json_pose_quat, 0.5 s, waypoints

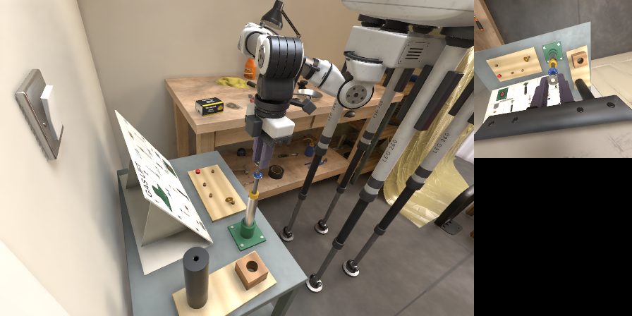R 652 206 288, 0 0 -100, -15 99 0, 20. Camera 860 576 593, -30 -75 -59, -95 31 9
{"arm": {"position": [0.652, 0.206, 0.288], "rotation": [0.001, -0.074, 0.997, 0.000], "gripper": 0.020}}

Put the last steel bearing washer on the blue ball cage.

{"arm": {"position": [0.651, 0.205, 0.268], "gripper": 0.000}}
